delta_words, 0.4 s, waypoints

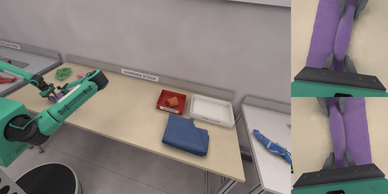R -571 879 960, -26 93 28, 31 -19 93, 38. L -708 879 1012, 37 93 8, -31 20 -93, 38. Base. Camera 901, 4 62 78, 100 -7 0

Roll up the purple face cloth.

R down 1 tipaway 0 open 1 L right 1 down 2 tipaway 0 close 1 B500500500
